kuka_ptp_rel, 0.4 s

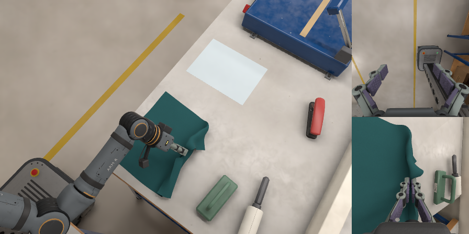R joints 13 43 89 11 -81 -3, 538 -564 47, 31 -52 -80, -7 -85 53, 3. L joints -7 129 122 121 -64 27, 402 337 219, 0 0 -100, 0 -100 0, 106. Torso joints 730. Camera 279 -712 975, 34 23 -91, 59 -81 1

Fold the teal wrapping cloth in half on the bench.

R: PTP_REL {A1 -0.09, A2 -3.92, A3 1.98, A4 -7.54, A5 -1.84, A6 -0.60}
R: GRIP(5.7)
L: PTP_REL {A1 0.00, A2 -0.13, A3 -0.05, A4 -0.08, A5 -0.08, A6 -0.02}
